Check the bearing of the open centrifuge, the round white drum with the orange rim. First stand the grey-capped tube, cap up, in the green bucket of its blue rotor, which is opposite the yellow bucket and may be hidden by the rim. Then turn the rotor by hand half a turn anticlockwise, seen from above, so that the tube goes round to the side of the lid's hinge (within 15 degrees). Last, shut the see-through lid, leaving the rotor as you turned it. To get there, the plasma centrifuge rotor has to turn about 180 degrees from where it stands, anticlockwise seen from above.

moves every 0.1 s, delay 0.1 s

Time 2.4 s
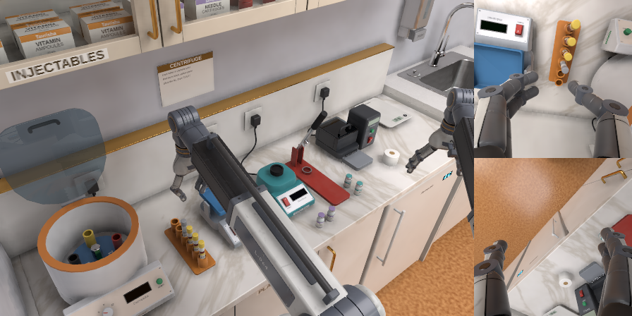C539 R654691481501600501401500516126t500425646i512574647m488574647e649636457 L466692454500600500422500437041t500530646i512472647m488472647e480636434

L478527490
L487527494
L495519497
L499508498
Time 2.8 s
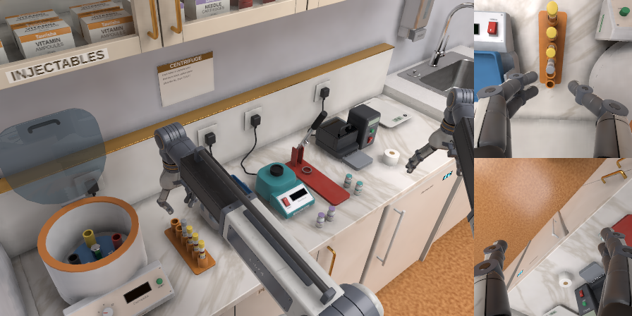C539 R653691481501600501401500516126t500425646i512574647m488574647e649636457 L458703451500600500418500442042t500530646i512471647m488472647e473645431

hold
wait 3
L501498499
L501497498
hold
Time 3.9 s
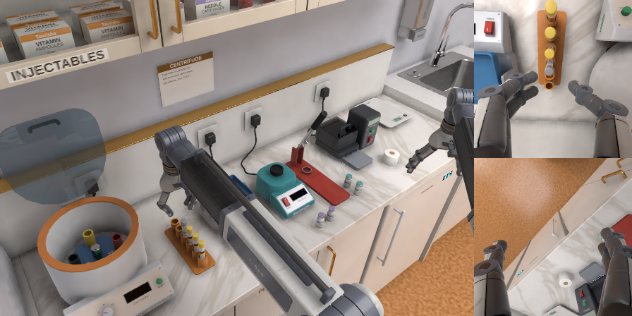C539 R654691481501600501401500516126t500425646i512574647m488574647e649636457 L458704450500600500419500442042t500530646i512471647m488472647e473646430

L505529502500500499500t500496500i500503500m500503500
L504529501t500495500i500505500m500505500
L502525500
L501519499t500494498i500504499m500504499
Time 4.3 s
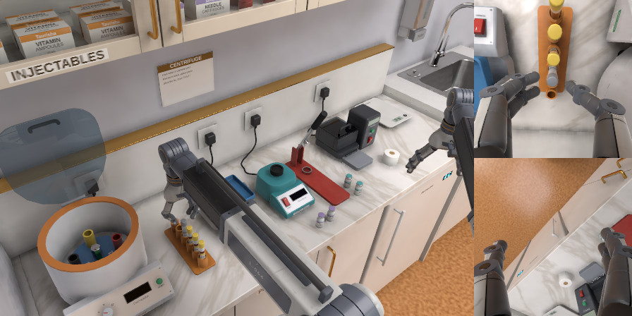C539 R654691481501600501401500516126t500425646i512574647m488574647e649636457 L459715451501600500419500442034t500525645i512475646m488475646e474655431

L501510499t500499500i500502500m500501500
L501503499
hold
Lt500497500i500503500m500503500
Lt500495500i500504500m500504500
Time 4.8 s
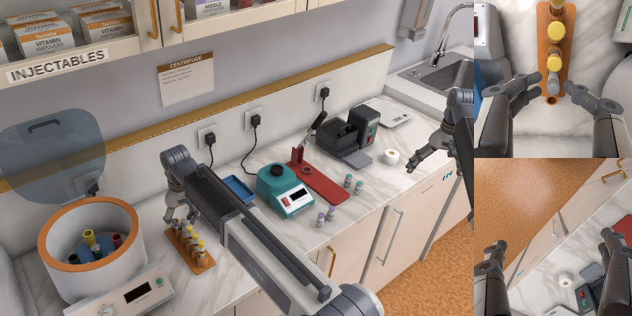C539 R654691481501600501401500516126t500425646i512574647m488574647e649636457 L460720451501600500419500442030t500524645i512477646m488477646e474660431

Li500504500m500504500
Lt500496500i500504500m500504500
Lt500496500i500504500m500504500
Lt500495500i500504500m500504500
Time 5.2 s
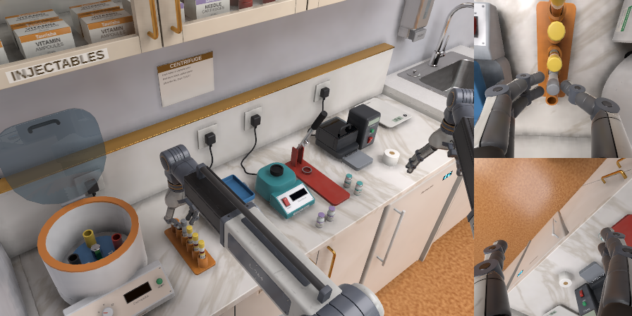C539 R654691481501600501401500516126t500425646i512574647m488574647e649636457 L460719451501600500419500442021t500519645i512481646m488481646e474660431

Li500504500m500504500
Lt500496500i500504500m500504500
Lt500495500i500504500m500504500
Lt500501500i500504500m500499500
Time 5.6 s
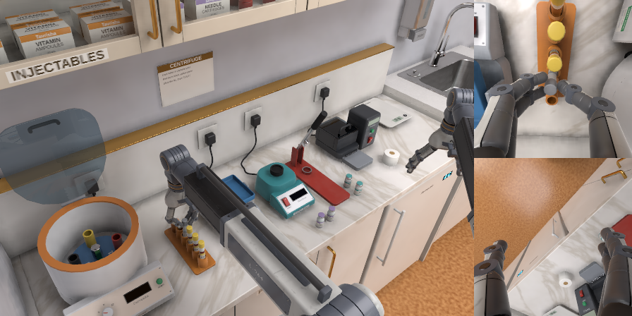C539 R654691481501600501401500516126t500425646i512574647m488574647e649636457 L460719451501600500419500442012t500514645i512485646m488484647e474660431

Lt500501500i500505500m500499500
Lt500495498i500503499m500504499
Lt500486495i500506497m500510497
hold
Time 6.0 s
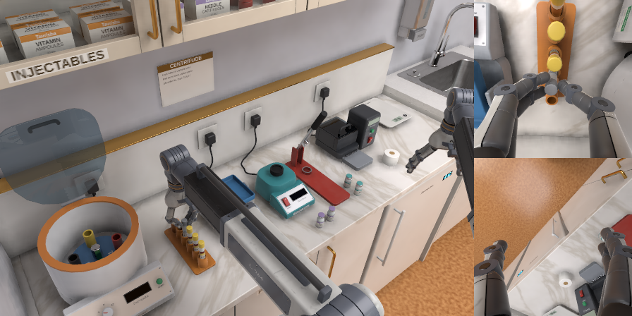C539 R654691481501600501401500516126t500425646i512574647m488574647e649636457 L460719451501600500419500442011t500515646i512488647m488484647e474660431

Lt500487494i500507496m500510496
Lt500487494i500509496m500512495
L500490499t500487494m500513495
L500473499t500486494i500509497
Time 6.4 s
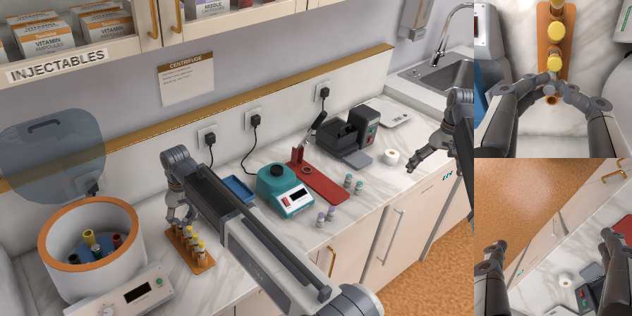C539 R654691481501600501401500516126t500425646i512574647m488574647e649636457 L460719451501600500419500442008t500511645i512488646m488485647e474660431

L500456499i500510496
L500446499t500486493m500514495
L499441498
L497440497t500484492i500511496m500516494
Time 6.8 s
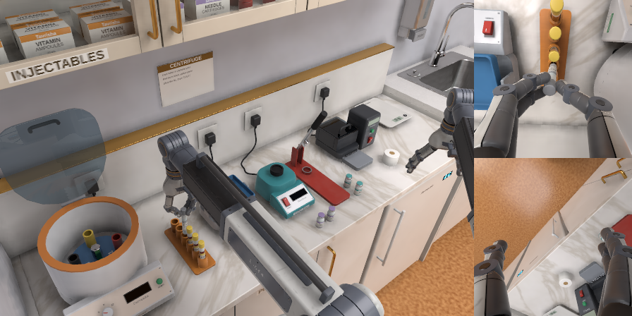C539 R654691481501600501401500516126t500425646i512574647m488574647e649636457 L459705451500600500419500442007t500511645i512489646m488485647e474648431

L493441493t500482491i500512495m500517493
L487443488
L479448482
L472455476
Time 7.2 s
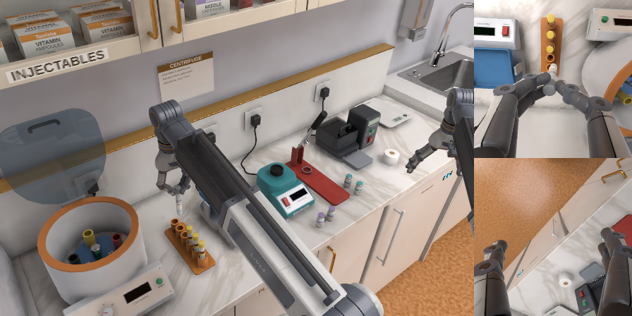C539 R654691481501600501401500516126t500425646i512574647m488574647e649636457 L457682449500600500419500442007t500511645i512489646m488485647e471628430

L465464470
L460474465
L457484462
L455492461
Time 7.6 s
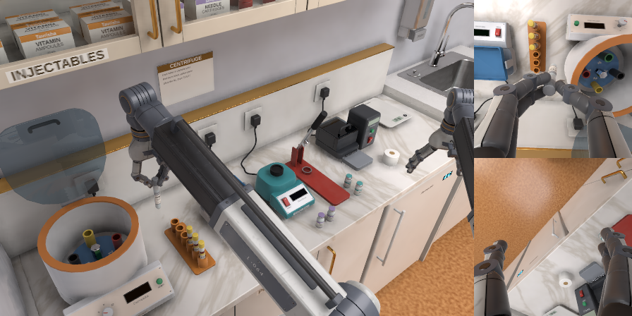C539 R654691481501600501401500516126t500425646i512574647m488574647e649636457 L443667438501600500419501442007t500511645i512489646m488485647e459615421

L455497461
L454499461
L456504462
L458512463500500501500
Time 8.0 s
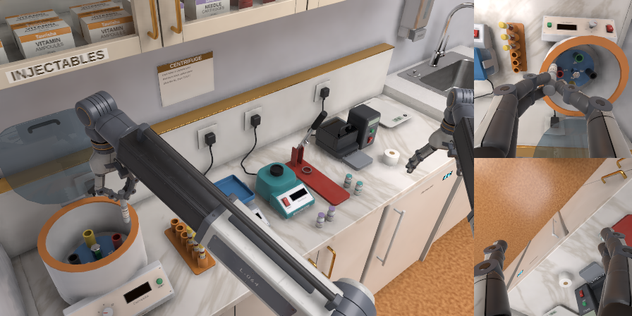C539 R653691481501600501401500516126t500425646i512574647m488574647e649636457 L425665423501600500419501442007t500511645i512489646m488485647e443614409

L466524470
L477534479
L489538489
L497534495
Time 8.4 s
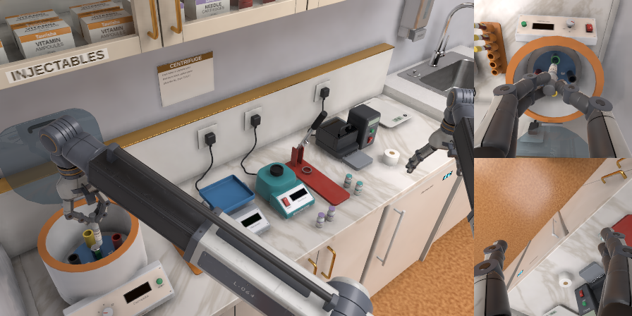C539 R653691481501600501401500516126t500425646i512574647m488574647e649636457 L412672412501600500419501442007t500511645i512489646m488485647e431621399

L500523498
L501510499
hold
hold
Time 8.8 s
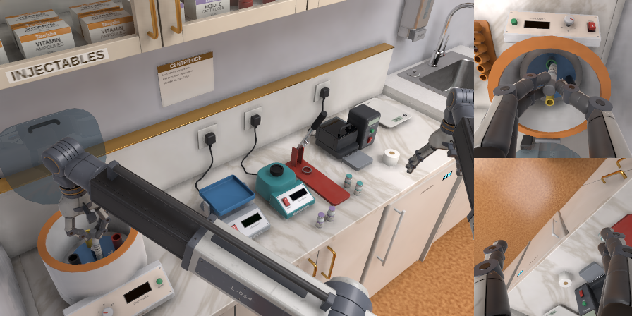C539 R653691481501600501401500516126t500425646i512574647m488574647e649636457 L409685410500600500419500442007t500511645i512489646m488485647e430630398

L501502500502500499500
L500507500504500498500
L499512499504500498500
L499514499504500498500
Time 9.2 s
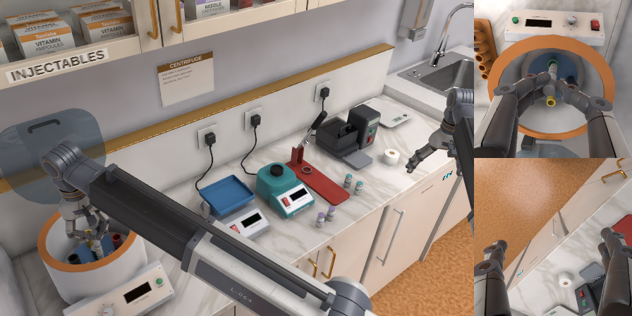C539 R653691481501600501401500516126t500425646i512574647m488574647e649636457 L409687410502600503419504442007t500511645i512489646m488485647e430632397

L500517499
L501520499
L501522499
L501520499
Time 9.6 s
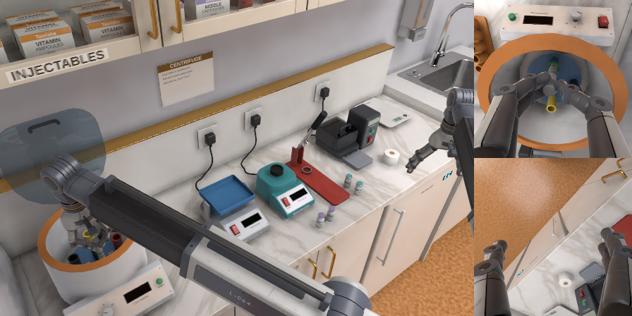C539 R653691481501600501401500516126t500425646i512574647m488574647e649636457 L409695410504600506419506442007t500511645i512489646m488485647e429638395

L501518499
L501514499
L501510499
L500507499t500483492m500518492
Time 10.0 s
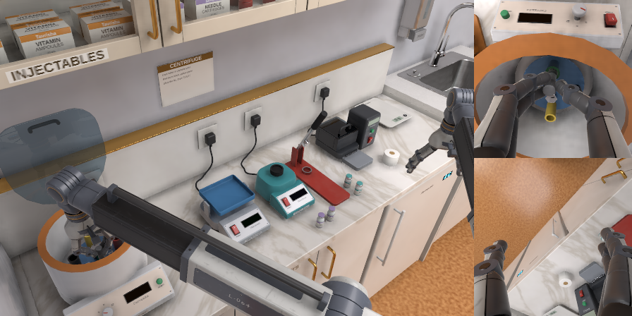C539 R653691481501600501401500516126t500425646i512574647m488574647e649636457 L409702410504600506419506442007t500511645i512489646m488485647e429645395

hold
hold
hold
L500499499
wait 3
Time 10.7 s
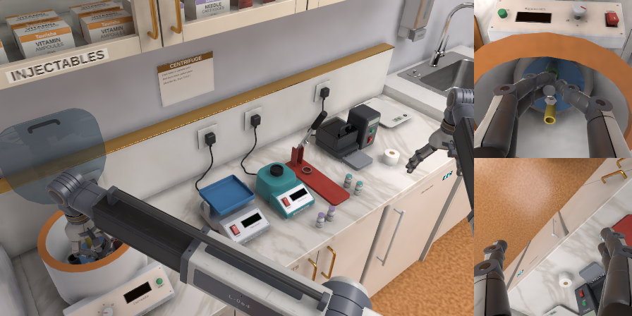C539 R653691481501600501401500516126t500425646i512574647m488574647e649636457 L409703410503600506419506442007t500511645i512489646m488485646e429646395

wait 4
Lt500484492i500510496m500517493
Lt500492497i500505498m500508497
Lt500501500i500499500m500500501
Lt500502500i500498500m500498500
Lt500503500i500497500m500497500
Lt500503500i500496500m500496499
Lt500508500i500492500m500493499
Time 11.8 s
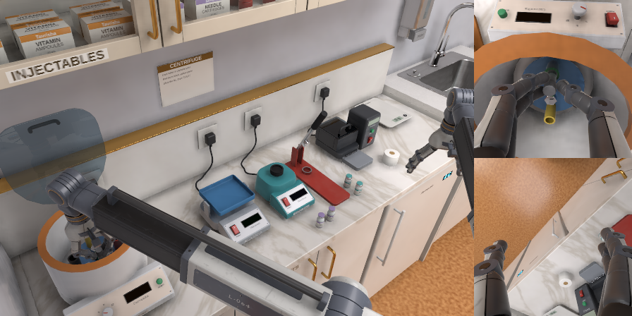C539 R653691481501600501401500516126t500425646i512574647m488574647e649636457 L409703410503600506419506442011t500513645i512487646m488483647e429646395

Lt500508500i500493501m500494500
Lt500506500m500498500
hold
Lt500502500i500498500m500501500
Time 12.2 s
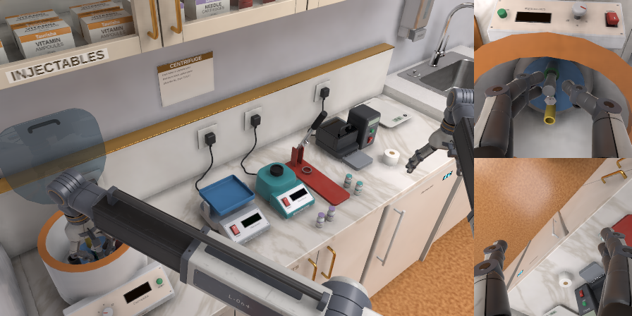C539 R653691481501600501401500516126t500425646i512574647m488574647e649636457 L409703410503600506419506442026t500522645i512480647m488478646e429646395

L499500502500503500500t500505500i500494500m500496500
L497503507499508501500t500505500
L494505512499513502500
L492506515499516502500
L491506515498518502500
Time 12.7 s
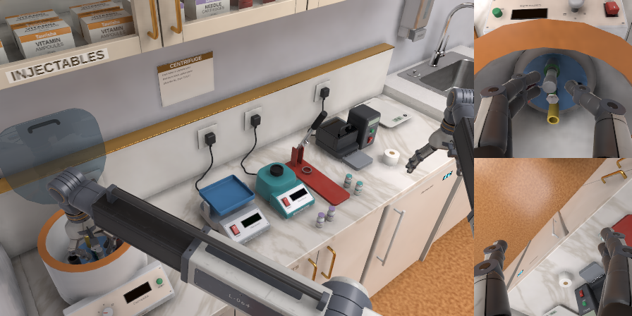C539 R653691481501600501401500516126t500425646i512574647m488574647e649636457 L408705413503600505413505450035t500526645i512475647m488474646e428647398

L491506515498518502500
L492506514498519502500
L493506512499519502500
L494509510499515501500
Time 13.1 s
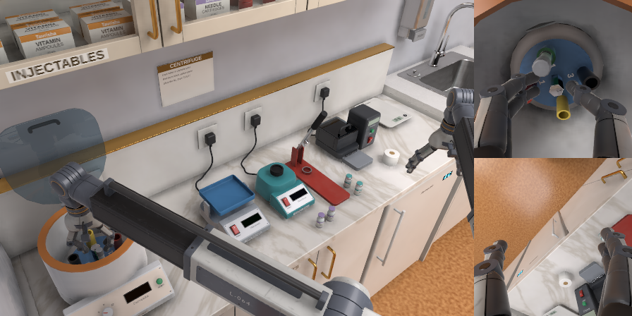C539 R653691481501600501401500516126t500425646i512574647m488574647e649636457 L404708419501600501404502473036t500527645i512474647m488474646e425650405

L495513509499510501500i500501500
L496516508499506501500t500495500i500505500m500504500
L497517505
L499512501i500505500m500504500
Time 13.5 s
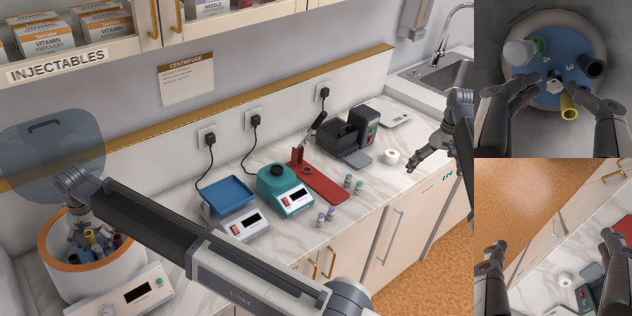C539 R653691481501600501401500516126t500425646i512574647m488574647e649636457 L401713423500600499401500490035t500526645i512475647m488474646e423654410

L500505499t500495500i500505500m500504500
Lt500495500i500505500m500504500
Lt500501500i500505500m500504500
Lt500501500i500505500m500504500
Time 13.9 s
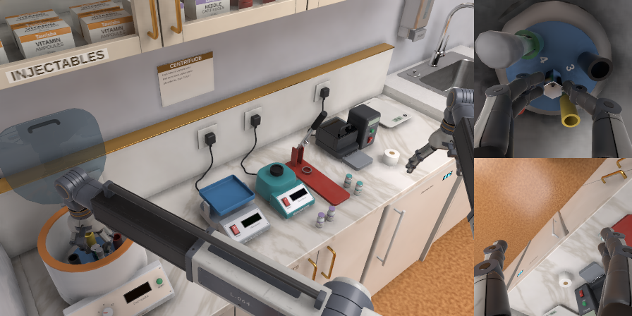C539 R653691481501600501401500516126t500425646i512574647m488574647e649636457 L401717424500600499400500490024t500521646i512481647m488479646e422657410

Li500505500m500504500
Li500505500m500505500
Lt500498500i500501500m500501500
Lt500491497i500505497m500504498
L500499499500498500500t500485495i500509496m500508497
L500499499500492500500t500483493i500512494m500512495
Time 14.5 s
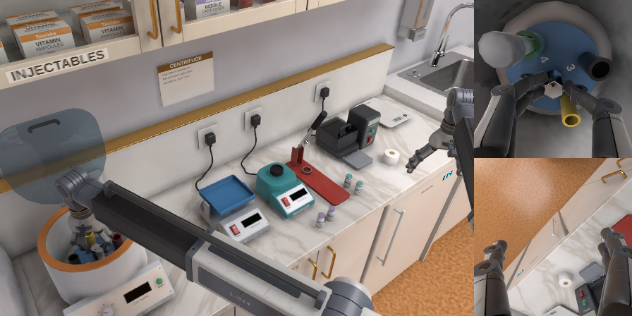C539 R653691481501600501401500516126t500425646i512574647m488574647e649636457 L401717424500600499400500490021t500522646i512485647m488483647e422657410

L501498499500483500500i500512495
L501498499500470500500i500513495
L501498499500458500500m500512496
L501498499500450501500
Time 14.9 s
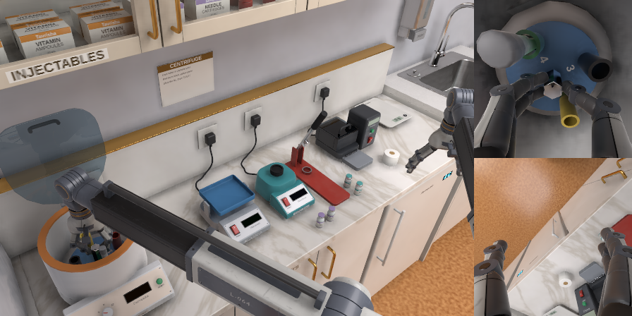C539 R653691481501600501401500516126t500425646i512574647m488574647e649636457 L401717423500600499405500468018t500520645i512486646m488483646e422657410

L500498499500447501500
L500498499500446501500
L500498499500445500500
L500498499500445500500
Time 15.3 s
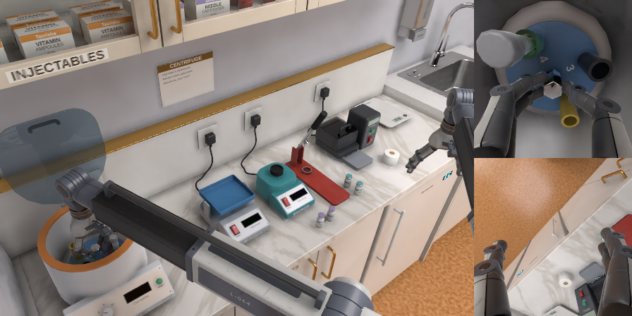C539 R654691481501600501401500516126t500425646i512574647m488574647e649636457 L401717424500600499449499414018t500520645i512485646m488483646e422657410

L500498498500445500500
L500498498500445501500
L500498498500445501500
L500498498500445500500
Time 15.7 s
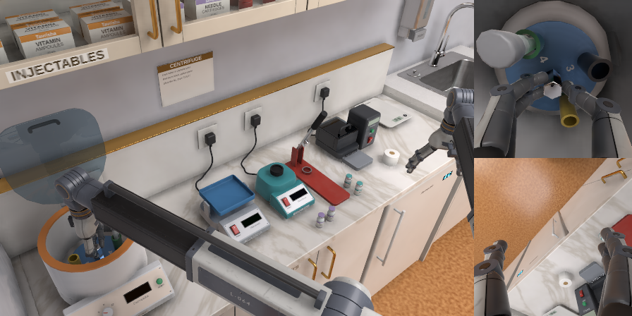C539 R653691481501600501401500516126t500425646i512574647m488574647e649636457 L401717424500600500523500403018t500520645i512485646m488483646e422657410

L500498498500445500500
L500498497500445500500
L500498497500446500500
L500498497500450500500
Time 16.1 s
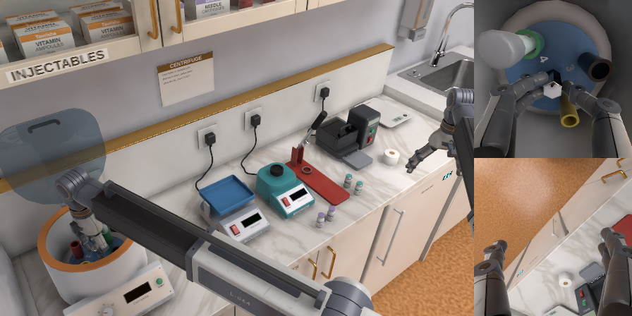C539 R653691481501600501401500516126t500425646i512574647m488574647e649636457 L401717424500600500584500445018t500520645i512485646m488483646e422657411

L500498497500456500500
L501498497500468500500
L501498497500480500500
L501498497499490500500
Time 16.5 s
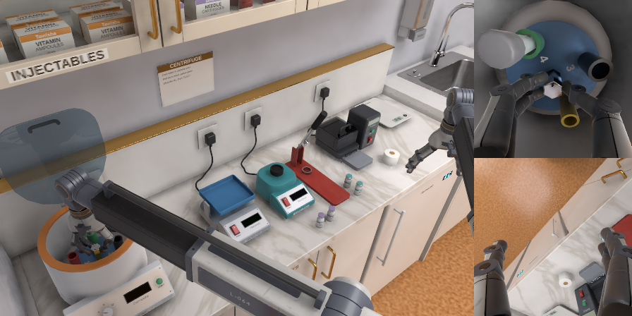C539 R653691481501600501401500516126t500425646i512574647m488574647e649636457 L401717424500600500600500503018t500520645i512485646m488483646e422657410

hold
L501498497500500500500
hold
L501498499500500500500
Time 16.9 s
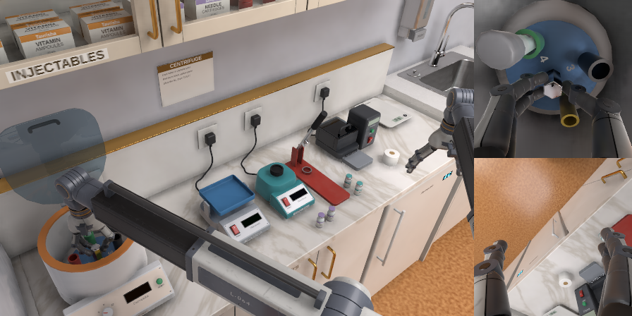C539 R653691481501600501401500516126t500425646i512574647m488574647e649636457 L401717424500600500599500512018t500520645i512485646m488483646e422657411

hold
hold
hold
hold
L501498498t500492498i500507498m500507498
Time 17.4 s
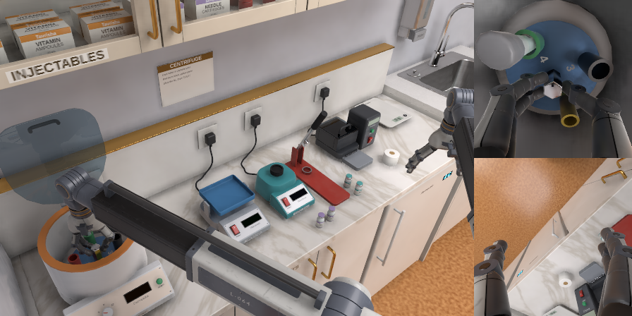C539 R653691481501600501401500516126t500425646i512574647m488574647e649636457 L401717424500600500599500512019t500520645i512485646m488483646e422657411

Lt500499500i500501500m500501500
Lt500501500i500499500m500499500
Lt500502500i500497500m500497500
Lt500503500i500497500m500496500
Lt500503500i500497500
hold
Lt500500499
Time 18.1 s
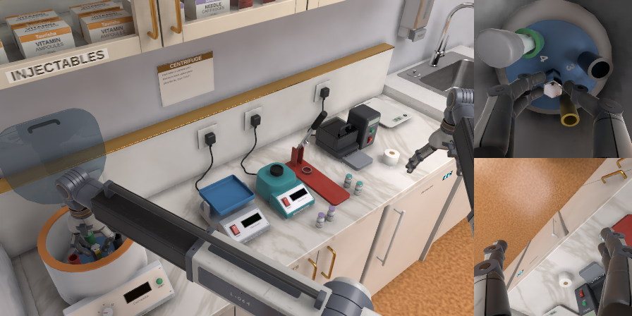C539 R653691481501600501401500516126t500425646i512574647m488574647e649636457 L401717424500600500599500512027t500524645i512481647m488479647e422657411

Lt500499500i500496500m500499500
Lt500499500m500499500
L500491499499501501500t500501501m500498500
L501476498498503502500t500501500
L502460500497505502500t500505500i500495500m500495500
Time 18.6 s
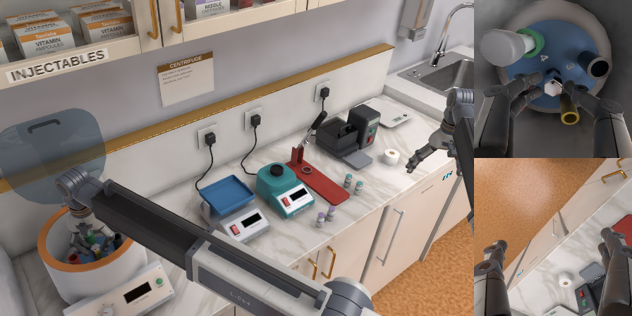C539 R653691481501600501401500516126t500425646i512574647m488574647e649636457 L401715424499600499599501511030t500524646i512477647m488477647e422657411

L503450504496506503500t500505500i500495500m500495500
L503449510493507505500
L504456515490510507500
L506465520487514509500
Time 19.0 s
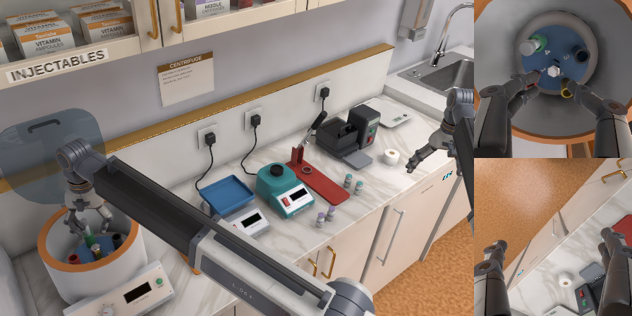C539 R653691481501600501401500516126t500425646i512574647m488574647e649636457 L402696426493599492600507502039t500529645i512473647m488472647e425642415

L507471524484518512500
L509473527482520514500
L510472529482521515500
L510471531483521516500
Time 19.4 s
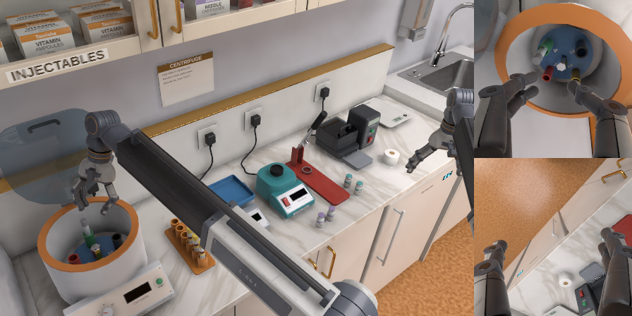C539 R653691481501600501401501516126t500425646i512574647m488574647e649636457 L404685436473593474594521474040t500529646i512472647m488472647e436634432

L510471532483522516500
L510471532483522516500
L510472532482521515500
L510472531482520515500
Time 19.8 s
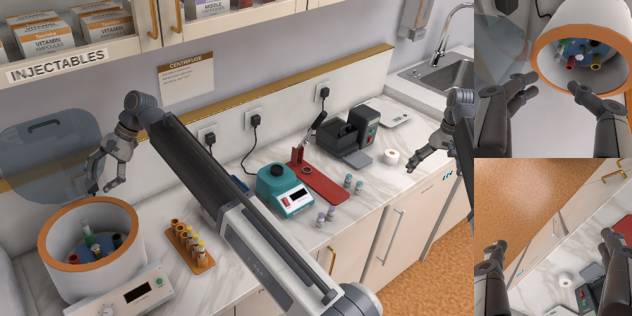C539 R653691481501600501401500516126t500425646i512574647m488574647e649636457 L407673449445576466576529442040t500529646i512472647m488472647e453632448

L509472531482520514500
L509471531481520514500
L509471531481519514500
L509472530481518513500
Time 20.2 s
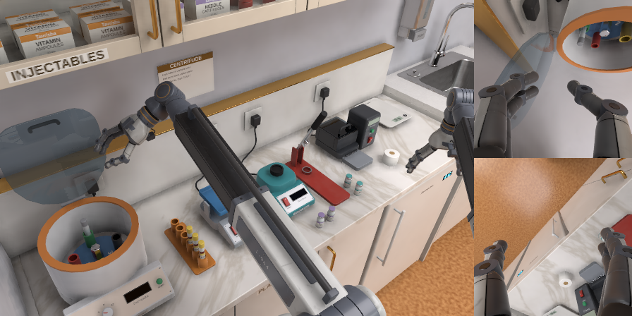C539 R654691481501600501401500516126t500425646i512574647m488574647e649636457 L409663460425558467554524420040t500529646i512472647m488472647e467633459

L508474528480517513500
L506476525481517512500
L503478521482517512500
L495481516484516511500
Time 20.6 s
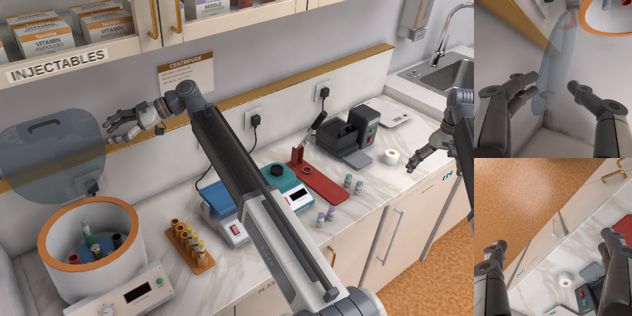C539 R654691481501600501401500516126t500425646i512574647m488574647e649636457 L412651474409533476527505404040t500529646i512472647m488472647e478636466

L481483510487514510500
L470487502491510507500
L468492492495506504500
L473496486
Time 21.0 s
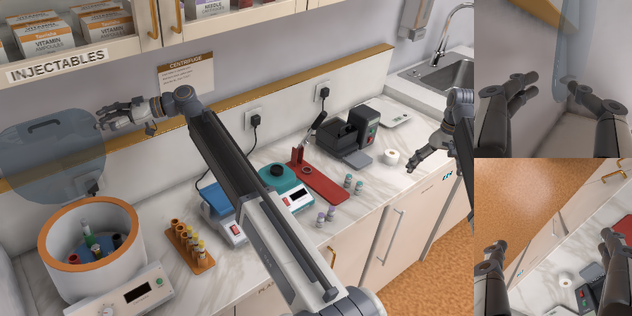C539 R654691481501600501401500516126t500425646i512574647m488574647e649636457 L404645478402519488510490401040t500529646i512472647m488472647e476638464

L480497485500501501500
L487497489
L494498494
hold
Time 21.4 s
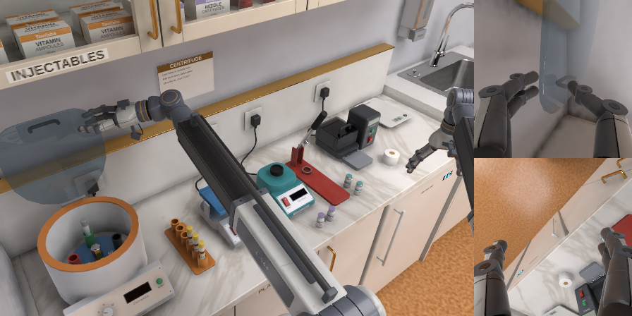C539 R654691481501600501401500516126t500425646i512574647m488574647e649636457 L396645474402517489509490401040t500529646i512472647m488472647e469639459

hold
hold
L505497492504499501500t500495500i500506500m500505500
L510496485508497501500
L515495478512495502500t500495500m500505500
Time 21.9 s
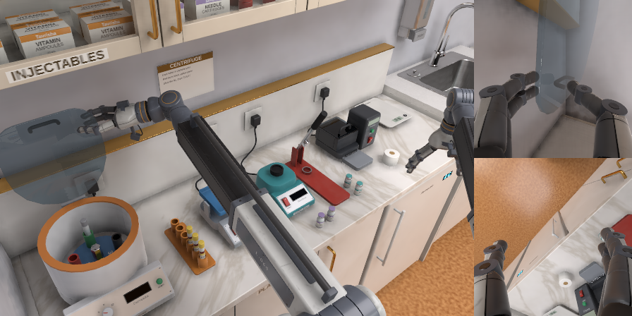C539 R653691481501600501401500516126t500425646i512574647m488574647e649636457 L397645472402517489510493401036t500527646i512474647m488474647e469639458

L518495475515494503500t500495500i500505500m500505500
L521496472517493504500t500498499i500502499m500502499
L523497471518492503500t500494498i500505498m500505498
L524499471519492503500t500487496i500511497m500510497
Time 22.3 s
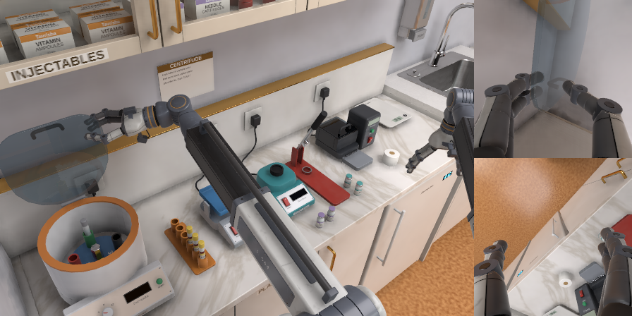C539 R653691481501600501401500516126t500425646i512574647m488574647e649636457 L403643463402516485517511402027t500522645i512479647m488478647e475639451

L524501471519491504500t500485495i500512496m500512497
L524504471518491504500i500510497
L523506471518491503500t500508503i500494502m500496502
L523508471518492503500t500512505i500492503m500492503
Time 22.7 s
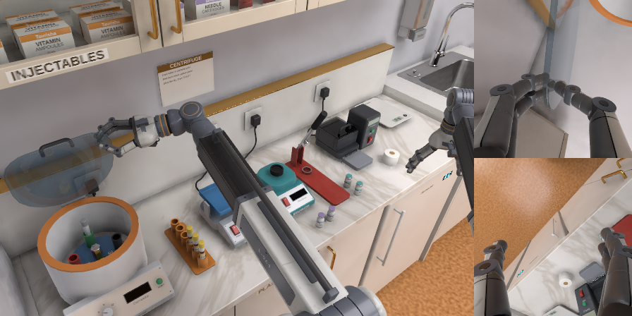C539 R653691481501600501401500516126t500425646i512574647m488574647e649636457 L414645450404516477528540412005t500510641i512488644m488488644e483640444

L523509471519492504500t500513505i500490503m500492503
L522513472519492504500t500507502i500496501m500496501
L521516473518491503500i500499500m500499500
L520519474518491503500i500501500
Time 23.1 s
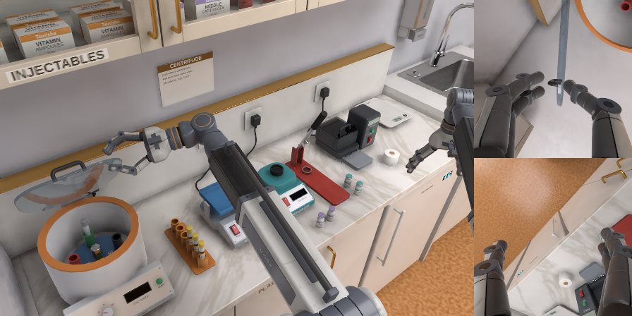C539 R654691481501600501401500516126t500425646i512574647m488574647e649636457 L422649441406517472533560427026t500523646i512480647m488481647e491643436

L519520474518491503500t500498500
L518523475519492504500t500497499
L516526476518492504500t500496499
L514528479518492503500t500496499
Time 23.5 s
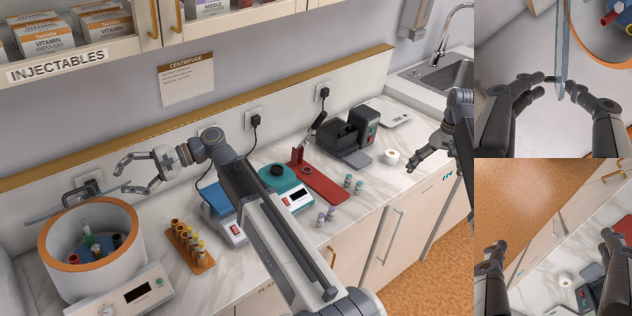C539 R654691481501600501401500516126t500425646i512574647m488574647e649636457 L430658430408521466537578449026t500524647i512481647m488481646e497649429

L513528481517492503500t500496499
L511529483517492503500t500496499
L509531485517493503500
L507531487516493502500t500497499
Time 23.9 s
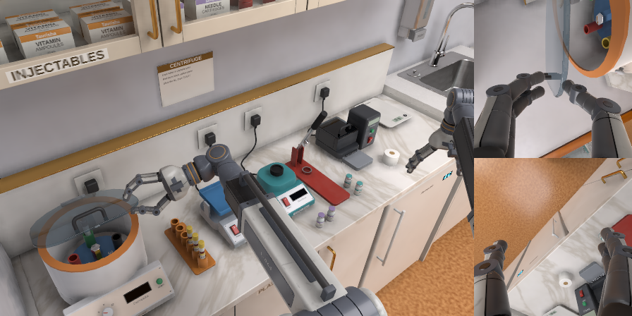C539 R654691481501600501401500516126t500425646i512574647m488574647e649636457 L435672422411526462536590476023t500521646i512481647m488481646e500657423

L506530489515493502500t500497499
L504528491514493502500
L503526493513494502500
L502523495511495502500
